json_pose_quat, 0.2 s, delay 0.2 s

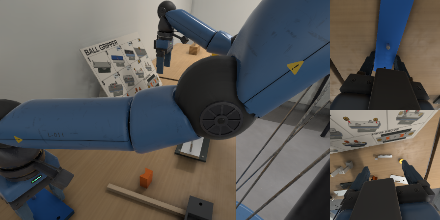R 529 -318 152, 0 0 -100, 0 -100 0, 94. L 591 309 19, 0 0 -100, -20 -98 0, 56. Base. Camera 292 459 426, 23 -82 -52, -95 -30 6
{"right": {"position": [0.529, -0.318, 0.152], "rotation": [0.000, 1.000, 0.000, 0.000], "gripper": 0.094}, "left": {"position": [0.591, 0.309, 0.019], "rotation": [0.001, 0.995, -0.102, 0.001], "gripper": 0.056}, "base": [0.000, 0.000, 0.000]}

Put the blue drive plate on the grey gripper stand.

{"right": {"position": [0.530, -0.318, 0.156]}, "left": {"position": [0.592, 0.309, 0.024], "gripper": 0.046}}
